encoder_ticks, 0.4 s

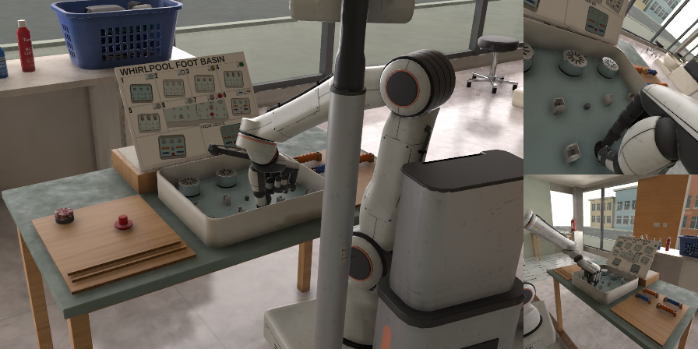R joints -26 -14 138 -64 57 80, 470 66 31, 3 -2 -100, 78 -62 4, 0, tips 22 53 176, 23 77 178, 9 64 89, -15 61 79, -31 60 72. Torso joints 347. Base. Camera -795 582 754, 84 -34 -42, -36 -93 2
1753,1889,3615,1314,2696,2963,0,22,53,176,23,77,178,9,64,89,-15,61,79,-31,60,72,347,0,0,2048

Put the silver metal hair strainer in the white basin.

1752,1885,3608,1319,2706,2950,0,22,50,176,23,79,178,9,64,89,-14,60,80,-30,59,72,347,0,0,2048
